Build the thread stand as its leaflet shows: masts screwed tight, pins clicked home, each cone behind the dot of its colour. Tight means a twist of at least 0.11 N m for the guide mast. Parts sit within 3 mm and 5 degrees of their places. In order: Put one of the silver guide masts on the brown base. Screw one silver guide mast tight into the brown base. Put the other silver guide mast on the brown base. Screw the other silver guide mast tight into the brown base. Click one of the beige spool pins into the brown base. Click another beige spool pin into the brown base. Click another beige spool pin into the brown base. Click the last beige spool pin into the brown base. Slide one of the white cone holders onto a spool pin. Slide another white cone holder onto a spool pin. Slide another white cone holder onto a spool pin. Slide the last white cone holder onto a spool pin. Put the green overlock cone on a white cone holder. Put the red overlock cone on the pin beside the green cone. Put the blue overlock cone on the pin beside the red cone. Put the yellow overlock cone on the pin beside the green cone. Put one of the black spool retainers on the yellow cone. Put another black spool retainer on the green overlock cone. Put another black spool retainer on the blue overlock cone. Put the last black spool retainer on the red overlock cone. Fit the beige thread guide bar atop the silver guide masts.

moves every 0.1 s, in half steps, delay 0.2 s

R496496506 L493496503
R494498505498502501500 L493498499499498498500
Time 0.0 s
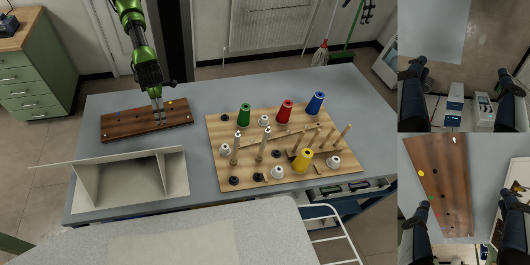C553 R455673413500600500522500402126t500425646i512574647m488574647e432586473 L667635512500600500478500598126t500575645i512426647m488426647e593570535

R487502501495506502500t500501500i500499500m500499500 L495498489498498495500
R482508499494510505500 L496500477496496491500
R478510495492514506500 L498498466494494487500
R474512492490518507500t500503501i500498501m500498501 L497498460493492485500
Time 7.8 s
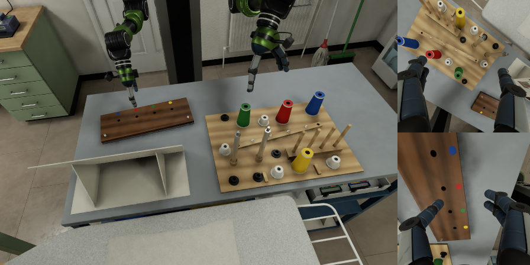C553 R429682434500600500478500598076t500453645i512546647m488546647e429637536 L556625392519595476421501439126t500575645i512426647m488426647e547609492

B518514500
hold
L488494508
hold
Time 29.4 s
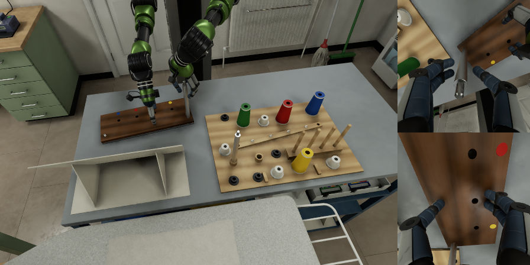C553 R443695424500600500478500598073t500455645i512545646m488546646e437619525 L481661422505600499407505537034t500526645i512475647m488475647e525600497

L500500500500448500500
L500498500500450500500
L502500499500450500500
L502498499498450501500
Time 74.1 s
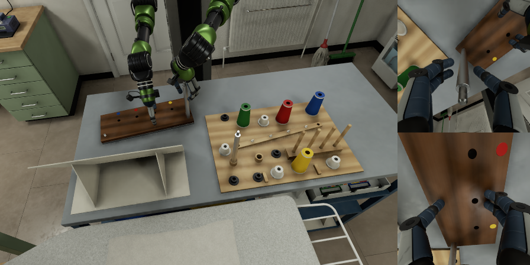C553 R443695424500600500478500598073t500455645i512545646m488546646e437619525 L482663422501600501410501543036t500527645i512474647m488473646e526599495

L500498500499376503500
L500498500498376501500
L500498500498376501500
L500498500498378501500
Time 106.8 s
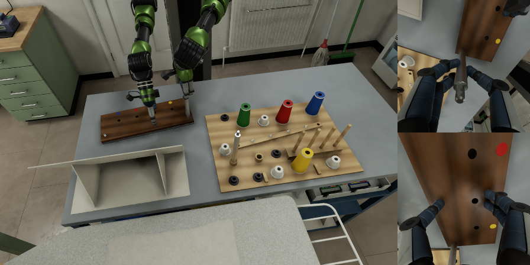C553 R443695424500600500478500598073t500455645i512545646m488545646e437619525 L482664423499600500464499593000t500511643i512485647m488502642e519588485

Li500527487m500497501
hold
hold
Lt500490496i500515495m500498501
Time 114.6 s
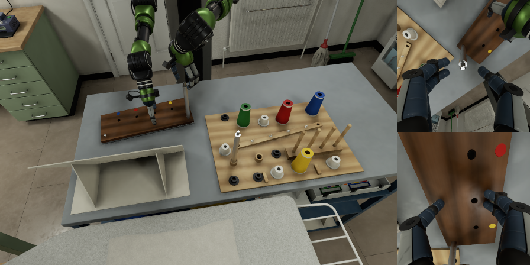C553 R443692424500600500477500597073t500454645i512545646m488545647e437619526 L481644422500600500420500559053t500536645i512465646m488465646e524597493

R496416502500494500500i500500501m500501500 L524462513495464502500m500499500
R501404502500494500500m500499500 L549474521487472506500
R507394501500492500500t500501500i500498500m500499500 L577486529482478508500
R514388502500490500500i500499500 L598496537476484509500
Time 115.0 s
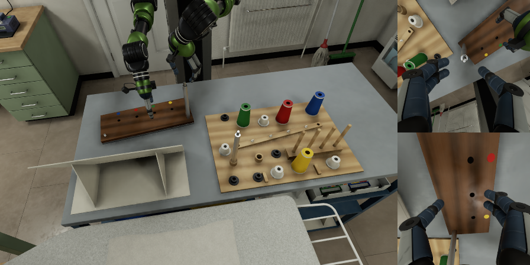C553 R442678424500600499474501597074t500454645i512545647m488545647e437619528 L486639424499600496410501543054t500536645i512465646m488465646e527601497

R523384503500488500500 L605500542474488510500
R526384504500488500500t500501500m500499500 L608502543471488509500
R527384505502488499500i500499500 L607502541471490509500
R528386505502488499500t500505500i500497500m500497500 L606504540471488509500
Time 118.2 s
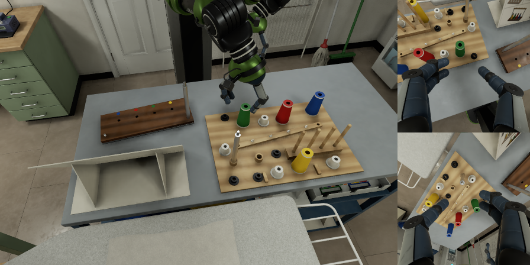C553 R527620365500600500418500558056t500463645i512537647m488536647e474571453 L544639444488582444402500521054t500536645i512465646m488465646e544619551

R499498503500500500500
R497498503
hold
hold
hold
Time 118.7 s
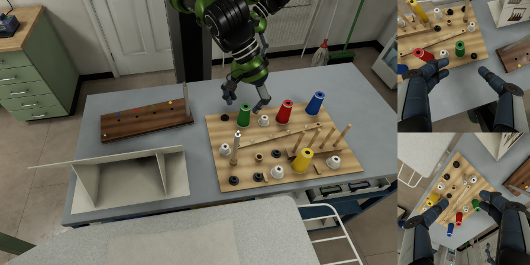C553 R527620365500600500418500558056t500463645i512537647m488536647e474571453 L544640444488582444402500521054t500536645i512465646m488465646e544619551

hold
L496498502
L495498502
R496498502
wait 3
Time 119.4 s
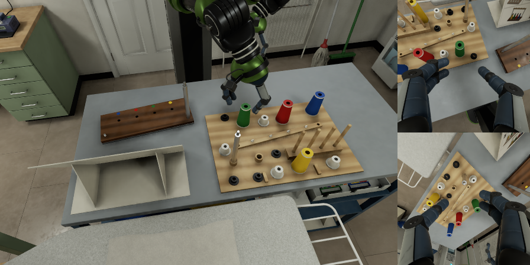C553 R527620365500600500418500558056t500463645i512537647m488536647e474571453 L543639444488582444402500521054t500536645i512465646m488465646e544619551

hold
R498500505 L499498503
R498508505e501506497 Le501510493
R498516505e501516497 Le504520489
R499526503e501524497 Le504530485
R498532501e501530497 Le505538482
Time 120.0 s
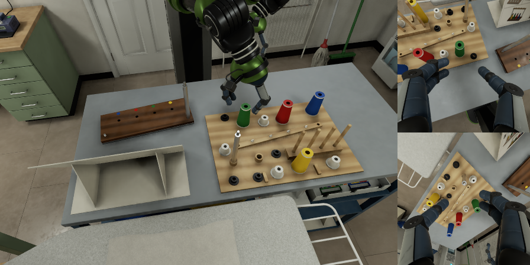C553 R527620365500600500418500558056t500463645i512537647m488536647e474572453 L543639444488582444402500521054t500536645i512465646m488465646e545620551

R498538501e501536497 L498496501e506542480
R497544503e501542497 Le507548477
R497548503e501546497 Le508550474
R497552503e501548497 Le507552473
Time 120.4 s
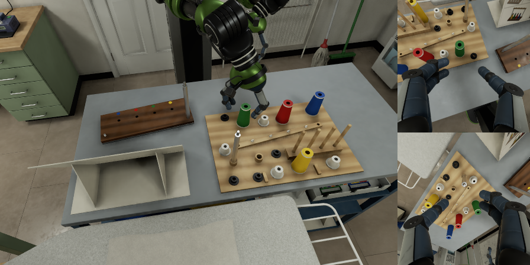C553 R527627365500600500418500558056t500463645i512537647m488536647e474578453 L543639444488582444402500521054t500536645i512465646m488465646e545627549

R497552503e501548497 Le508552470
R499550503e501548497 Le508550470
R499546503e501544497 L499500503e508548470
R499540503e501540497 Le508542470
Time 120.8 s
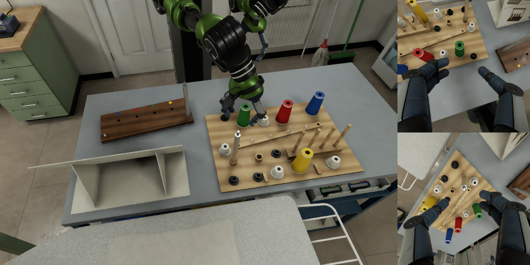C553 R527636365500600500418500558056t500463645i512537647m488536647e474587453 L543639444488582444402500521054t500536645i512465646m488465646e546635545

R499534503e501532497 Le508536474
R497528503e501526497 Le505528478
R497520503e501516497 L498500501
R497512503
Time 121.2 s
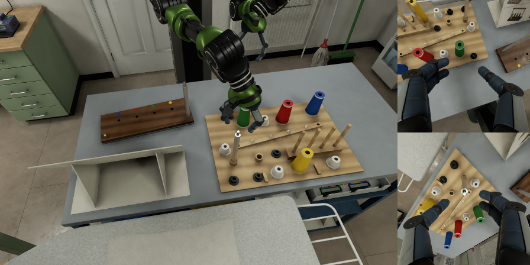C553 R527642365500600500418500558056t500463645i512537647m488536647e474594453 L543639444488582444402500521054t500536645i512465646m488465646e548642541

hold
hold
hold
R499510503t500501500i500499500m500499500
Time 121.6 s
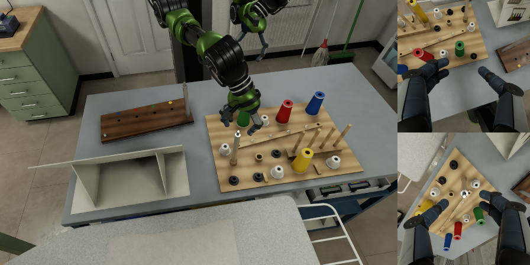C553 R527644365500600500418500558056t500463645i512537647m488536647e474596453 L543639444488582444402500521054t500536645i512465646m488465646e548643540

R499520503t500505499i500496499m500496499
R497536503t500503500i500498500m500498500
R498544505t500509499i500493499m500493499
R498554505t500501500i500499500m500499500
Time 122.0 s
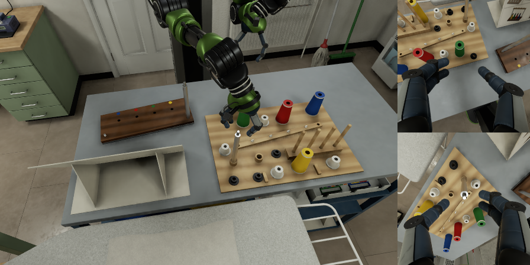C553 R527648365500600500418500558050t500466645i512534646m488534646e474596453 L543640444488582444402500521054t500536645i512465646m488465646e548643540

R500556504t500508499i500493499m500493499 L499498503
R500556504t500500501i500497501m500498501
R500552504t500504500i500497500m500497500
R500546504t500499501
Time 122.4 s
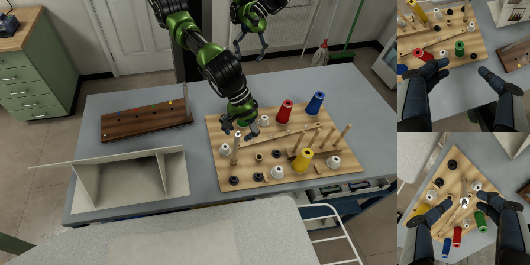C553 R527657365500600500418500558040t500472645i512529646m488529646e474596453 L543639444488582444402500521054t500536645i512465646m488465646e548643540

R499536503i500499500m500499500
R499522503
R497510503
hold
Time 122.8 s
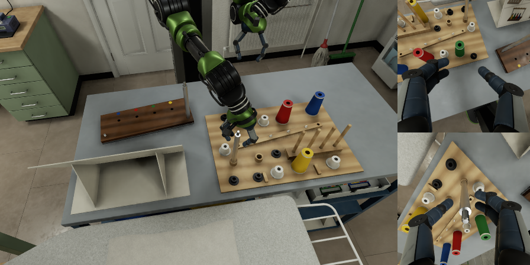C553 R527664365500600500418500558040t500471646i512528646m488528646e474594452 L543639444488582444402500521054t500536645i512465646m488465646e548643540

Rt500505500i500496500m500496500
Ri500495500m500495500
Rt500505500m500495500
Rt500505500i500495500m500495500
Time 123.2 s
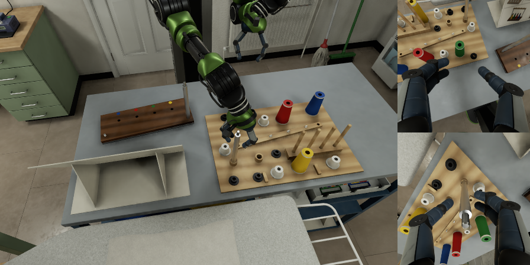C553 R527664365500600500418500558032t500475646i512524646m488525646e474594452 L543639444488582444402500521054t500536645i512465646m488465646e548643540

Rt500505500i500496500m500495500
Rt500505500i500496500m500495500
Rt500505500i500496500m500495500
Rt500505500i500496500m500495500
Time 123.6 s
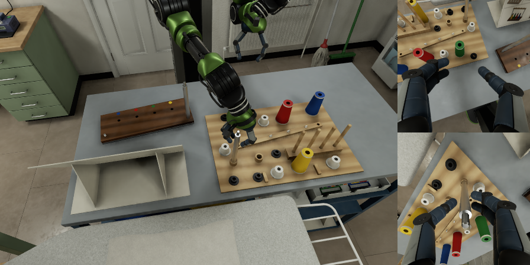C553 R527664365500600500418500558023t500480646i512520646m488520646e474594452 L543639444488582444402500521054t500536645i512465646m488465646e548643540

Rt500505500i500496500m500495500
Rt500505500i500496500m500495500
Rt500505500i500496500m500495500
Rt500501500i500495500m500498500
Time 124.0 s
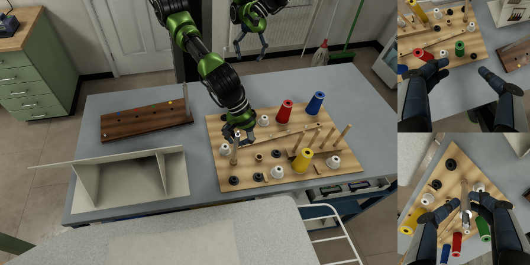C553 R527664365500600500418500558011t500486646i512515646m488514647e474594452 L543639444488582444402500521054t500536645i512465646m488465646e548643540

Rt500502499i500499500
Rt500511495i500493497m500492497
Rt500520490i500488494m500486494
Ri500487494m500486494
Rt500517492i500487495
Rt500516493
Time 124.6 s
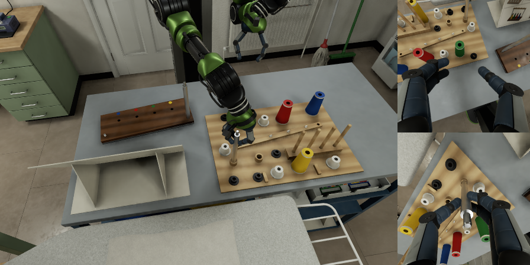C553 R527664365500600500418500558007t500489645i512514646m488512646e474594452 L543639444488582444402500521054t500536645i512465646m488465646e548643540

hold
hold
hold
R499494503
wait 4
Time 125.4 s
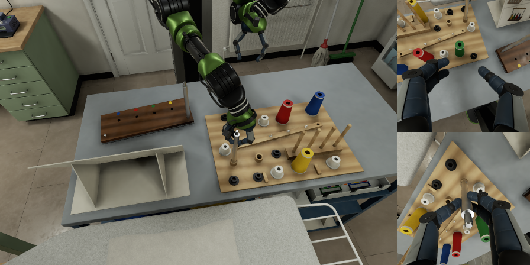C553 R527664365500600500418500558006t500490645i512514646m488512646e474594452 L543639444488582444402500521054t500536645i512465646m488465646e548643540

R498492505 L499500503
R498486505e501488497 Le499492503
R498478505e501478497 Le498482510
R497470503e501464497 Le496472515
R498462505e501456497 Le496466520
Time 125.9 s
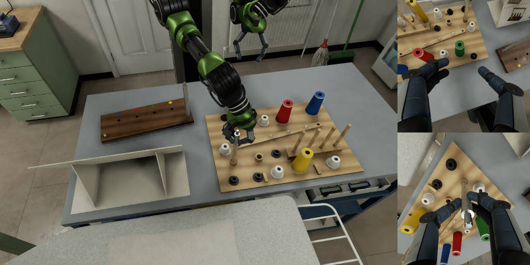C553 R527663365500600500418500558006t500490645i512514646m488512646e474593452 L543640444488582444402500521054t500536645i512465646m488465646e548642540

R498456505t500517491i500484493m500484493e500450496 Le495460522
R497448503t500520490i500482492m500483492e501444497 L498500501e493454523
R497446503t500522488i500480491m500481491e500440496 Le493450523
R497444503e500440496 Le493448523
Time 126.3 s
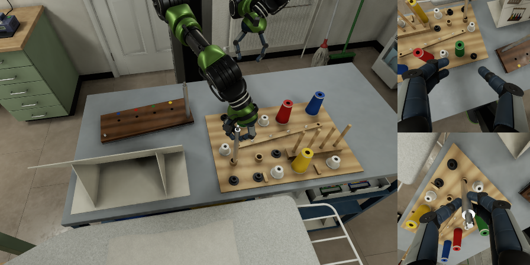C553 R527656365500600500418500558006t500490644i512514646m488512646e474586452 L543640444488582444402500521054t500536645i512465646m488465646e547636544

R497444503e501440497 Le495448522
R498446505e501440497 Le494448520
R498448505e501442497 Le495450518
R498452505e501448497 Le496454515
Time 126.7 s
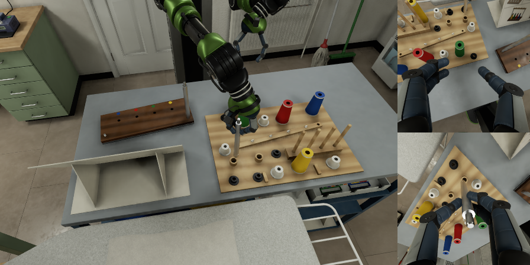C553 R527647365500600500418500558005t500490644i512514646m488512646e474578452 L543640444488582444402500521054t500536645i512465646m488465646e545628548

R497458503e501454497 L497498503e496462511
R497466503e500462496 Le499470507
R497474503e500470496 L499496503
Re501478497
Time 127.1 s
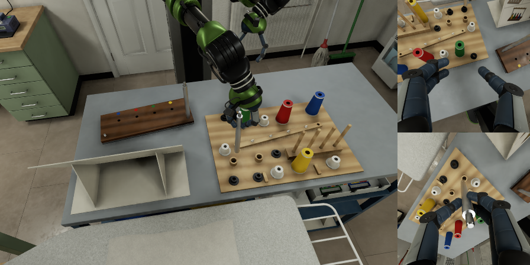C553 R527641365500600500418500558005t500490644i512514646m488512646e474571452 L543640444488582444402500521054t500536645i512465646m488465646e545621551

hold
hold
hold
R490498511
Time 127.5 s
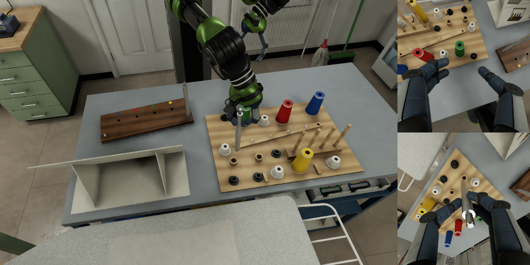C553 R527639365500600500418500558005t500490644i512514646m488512646e474569452 L543640444488582444402500521054t500536645i512465646m488465646e544619551

R481500520
R469504529t500521489
R463504534501498502500 L495498502
R457506541 L488502503498502501500
R453508546 L480506505t500499500i500501500
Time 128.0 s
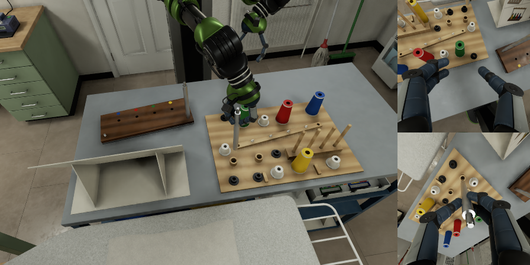C553 R524640368500600500418500558005t500490644i512514646m488512646e471578456 L543640444488582444402500521054t500536645i512465646m488465646e544619551

R447510553501498502500 L472514506496504502500t500500501m500501500
R442510555503498503500 L464518508495506502500t500499500m500500501
R435512560 L456522509493508503500m500501500
R430514563503496503500 L448524511490510502500m500500501
